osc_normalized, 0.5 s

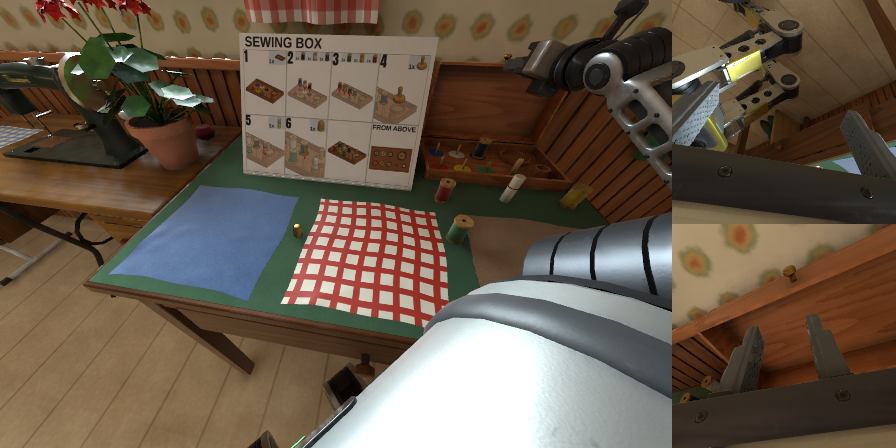R 346 -695 993, 80 -56 -22, -61 -75 -26, 40. L 191 334 893, -8 -36 -93, 97 -23 0, 110. Base. Head -35 46. Camera 106 -46 1108, 57 -40 -72, -57 -82 0

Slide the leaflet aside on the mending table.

[0.167, -0.003, 0.143, -0.109, -0.322, 0.188, 0.30, 0.000, 0.000, 0.000, 0.000, 0.000, 0.000, -1.00, 0.000, 0.000, 0.000, 0.000, 0.000]
